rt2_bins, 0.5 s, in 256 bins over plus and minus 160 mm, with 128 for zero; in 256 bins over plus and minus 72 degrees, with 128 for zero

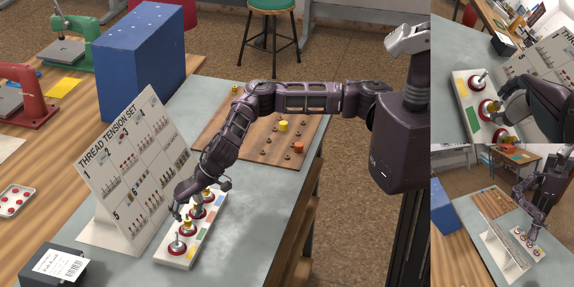R 621 -58 77, 0 0 -100, 100 -7 0, 34, tips 13 16 105, 20 62 105, 5 62 105, -8 34 56, -18 33 50. Base. Camera 834 1130 1127, -19 -80 -57, -97 25 -2

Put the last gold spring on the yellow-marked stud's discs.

0 96 61 157 127 128 116 150 128 128 128 128 128 128 128 128 128 128 128 128 128 128 128 128 128 128
